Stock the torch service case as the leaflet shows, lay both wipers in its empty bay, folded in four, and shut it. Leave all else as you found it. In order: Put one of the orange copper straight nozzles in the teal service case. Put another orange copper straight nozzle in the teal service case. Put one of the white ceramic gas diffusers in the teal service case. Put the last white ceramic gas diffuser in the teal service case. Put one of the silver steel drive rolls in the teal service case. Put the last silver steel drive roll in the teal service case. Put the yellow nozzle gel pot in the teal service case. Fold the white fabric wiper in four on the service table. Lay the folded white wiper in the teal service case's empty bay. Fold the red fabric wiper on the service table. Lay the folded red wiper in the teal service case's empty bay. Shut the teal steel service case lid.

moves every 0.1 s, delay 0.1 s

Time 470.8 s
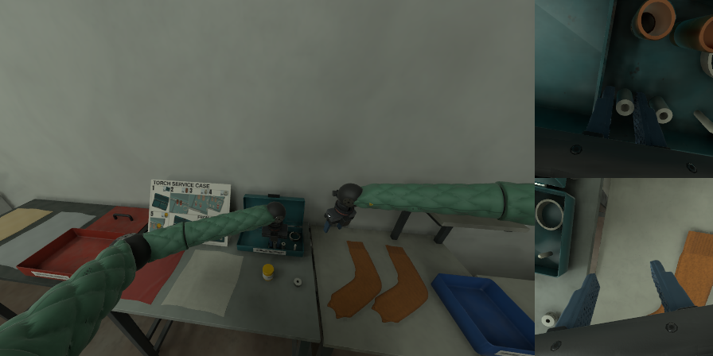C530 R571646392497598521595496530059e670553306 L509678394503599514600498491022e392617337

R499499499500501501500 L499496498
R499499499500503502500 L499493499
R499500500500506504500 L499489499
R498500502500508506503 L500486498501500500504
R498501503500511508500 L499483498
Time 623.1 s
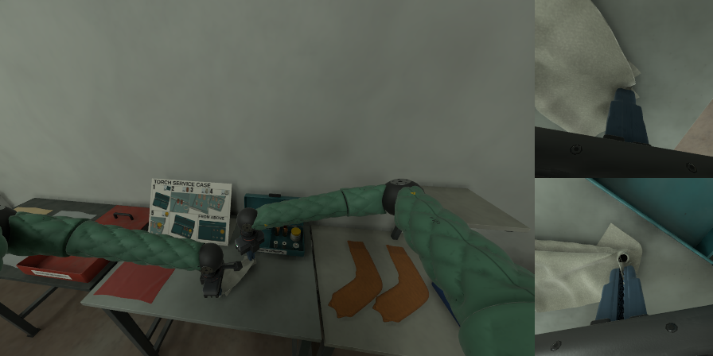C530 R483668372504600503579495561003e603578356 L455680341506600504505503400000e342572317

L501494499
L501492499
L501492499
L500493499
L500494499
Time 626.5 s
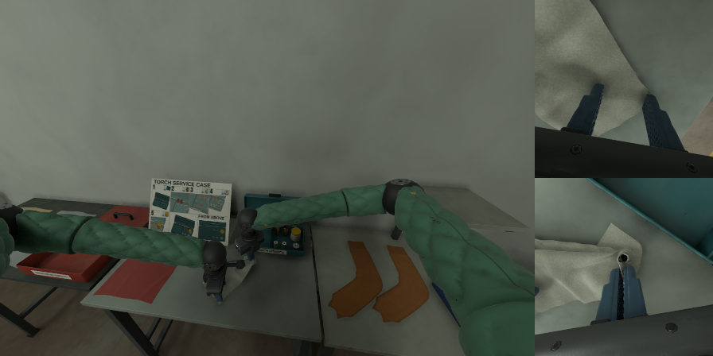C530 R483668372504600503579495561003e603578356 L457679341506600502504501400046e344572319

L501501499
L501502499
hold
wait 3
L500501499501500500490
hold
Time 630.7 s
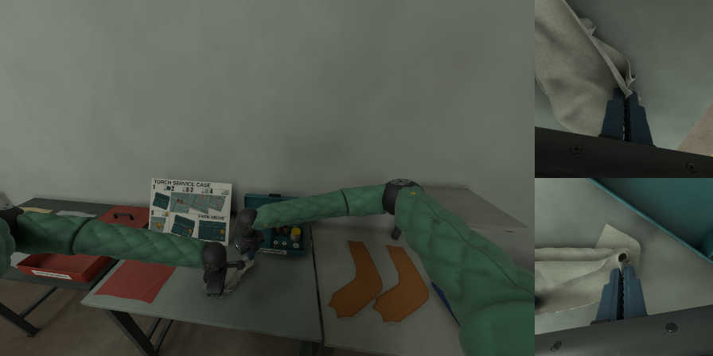C530 R482668372504600503579495561003e603578356 L457680342506600502504502400004e344573319

R501498499 L501496500500499500500
R500497498 L501494500501499500500
R500496498 L501491499501499500500
R500496499 L502489499502499500500
R501496499 L502488500502498500500
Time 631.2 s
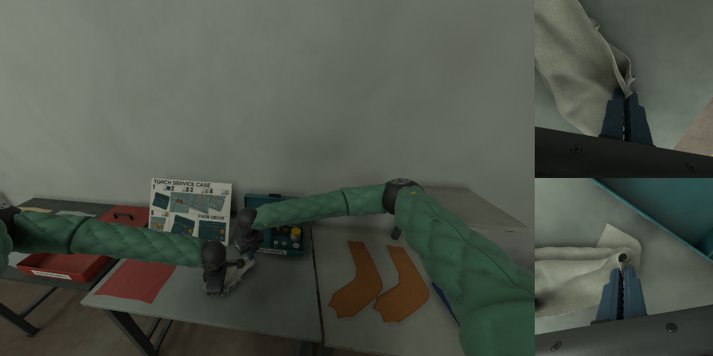C530 R482668372504600503579495561003e603578356 L457678342506600503505503400004e343572318

R500495499 L502488500502498500500
R500495499 L502487500
R499494498 L502487499502498499500
R497493498 L501487498502497499500
R495492498 L499487498501497499500
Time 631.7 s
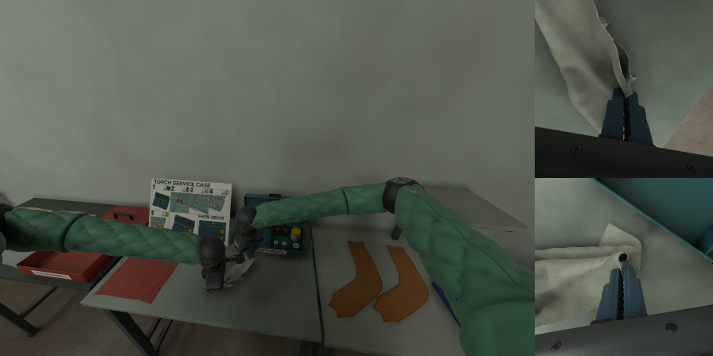C530 R482666372504600503579495561003e603577356 L458672342507600507508506401004e342570317

R493490499 L496487499501497500500
R492489500500499500500 L495486499501496500500
R491487501 L495485498501496500500e494492495
R491487501500499500500 L495487497501496499500
R490487501 L495487496501495499500
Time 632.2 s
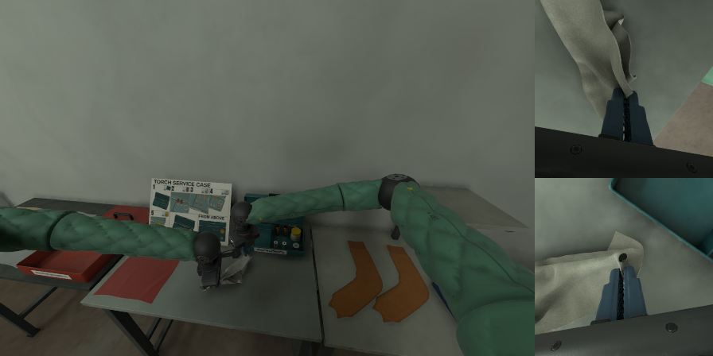C530 R477660372504600503579495562003e600575358 L456665342508599509515508402004e339567314

R489487500500499500500 L494486496501495500500
R489487500 L495486496502495500500
R489487500500499501500 L495486497502496500500
R490487500 L494486498501496499500
R491488500500499500500 L494486498501496499500
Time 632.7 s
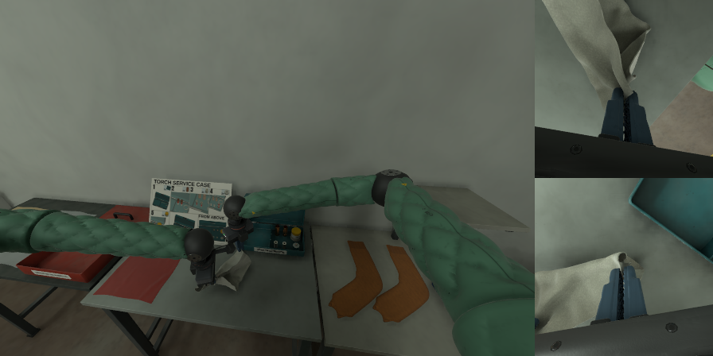C530 R471654373503600503578496563003e595572359 L452658341508599513524510403004e334564309

R490488499 L495486497501495500500
R489487499500499500500 L495486496501495500500
R488486500 L496486497501495499500e494493493
R489486501501499500500 L495486497501496499500
R488486501 L494486497501496500500
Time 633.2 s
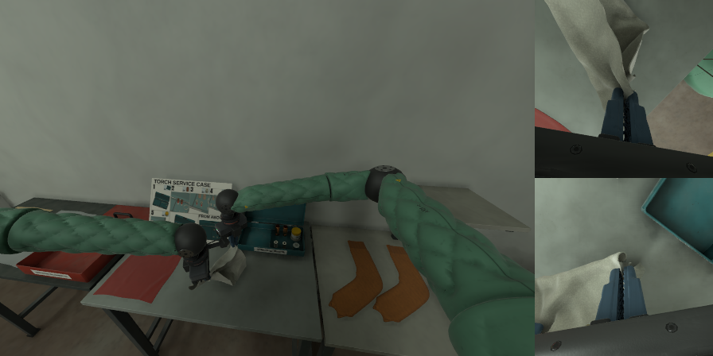C530 R465648374503600503577496564003e590569361 L449651340508598515532512406004e330561304

R488486501500499500500 L494487497501496500500
R487487501 L493487498500496499500
R486487502500499501500 L492487498500496499500
R485487501 L491487499500496500500
R485486500500499500500 L491488500500496500500
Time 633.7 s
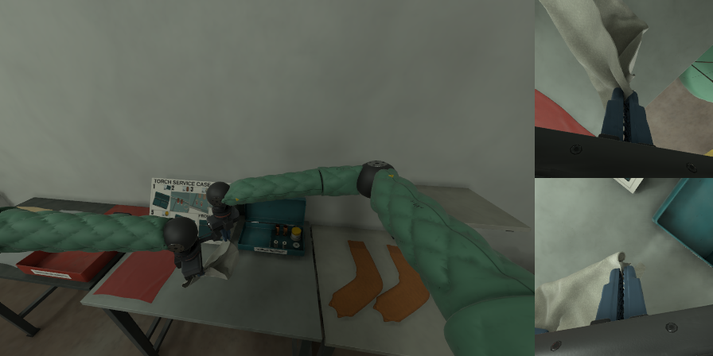C530 R459642375503600503576496565003e584566363 L445645339509598516538512408004e326558298

R486486500 L491487500500496500500
R486487501 L491487500500496499500
R486487501 L492486500500496499500
R486487502 L492487500500496500500
R486487502500499500500 L492487499500496500500e495494491
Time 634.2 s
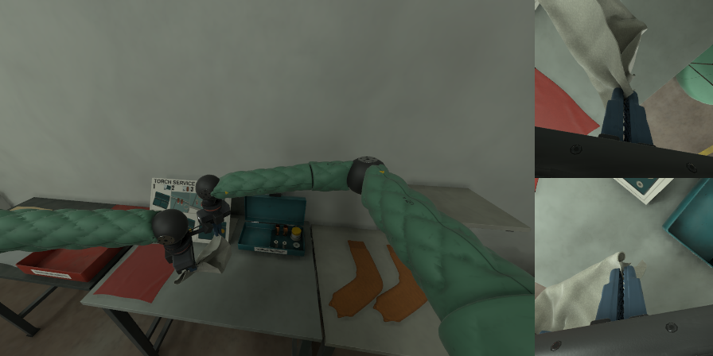C530 R450635376503600503575496566003e576563364 L440638340508598517545511411004e322555292

R486487502 L491487499500496500500
R486486501501499501500 L491486498500496499500
R486487501 L491487498500496499500
R485486501 L490486499500496500500
R485486501500499500500 L490487499500496500500
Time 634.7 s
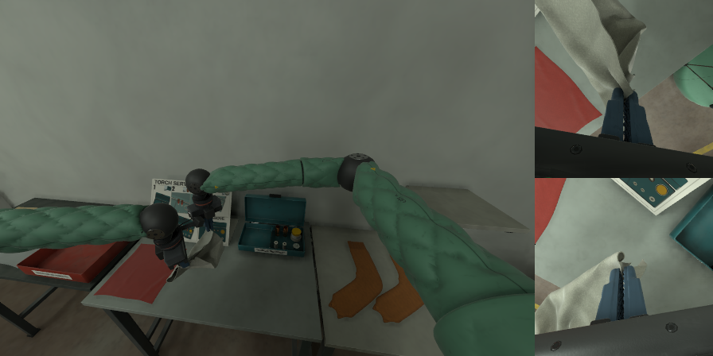C530 R442630377503600503574496567003e569561365 L435633340508598517552511415004e319554285

R486487501 L491489499500496500500
R488489501 L492489499500496500500
R490491500 L495490500500497500500
R492492499 L497492500500498500500
R495494499 L498494500
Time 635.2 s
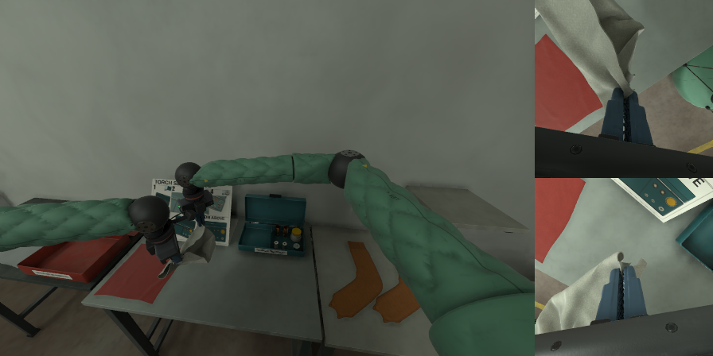C530 R435625378503600503574496567003e562558365 L430628340508598518557510418004e317553279

R497496499 L499495500500499500500
hold
hold
hold
hold
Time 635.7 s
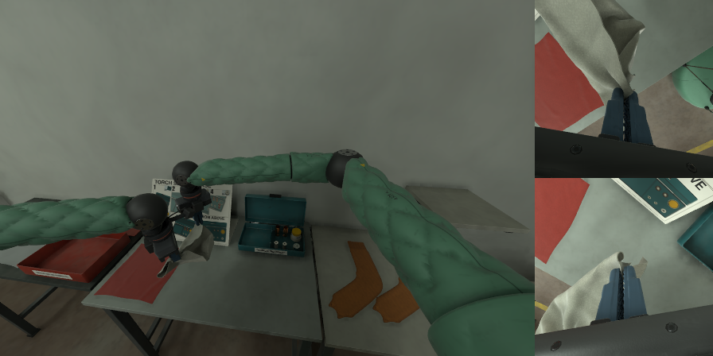C530 R434624378503600503574496567003e560558365 L429627340507598518558510419004e316552278

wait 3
R502499499 L502499498
R503500499 L504500498
R506502498 L506501498
R508503498 L508503497
R510505498 L510505496
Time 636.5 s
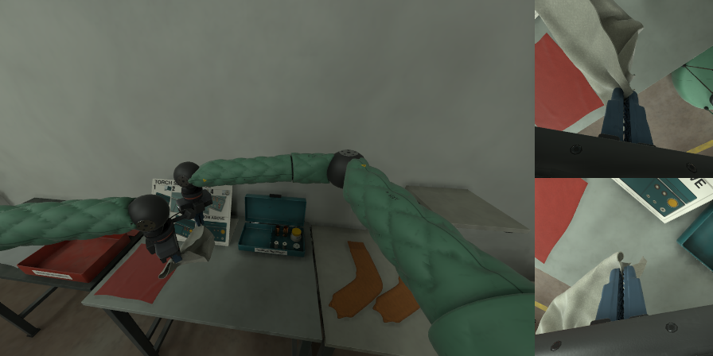C530 R435625378503600503574496567003e561558365 L431628340507598518558510419004e317553279

R511506498 L512507496
R512507498 L514507495500500499500e507501513
R513507498 L514507495
R514508497 L513507496
R515509496 L514508496
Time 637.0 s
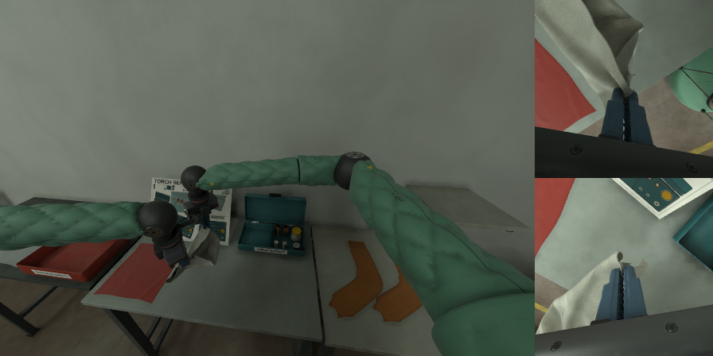C530 R440628378503600503574496567003e566560365 L436631338508598518558510419004e319552285

R514510496499499500500e506506499 L514509496
R513510497 L514509496e508506515
R514509498500500500500 L514510497
R515513497 L515512496
R514508498 L515509498
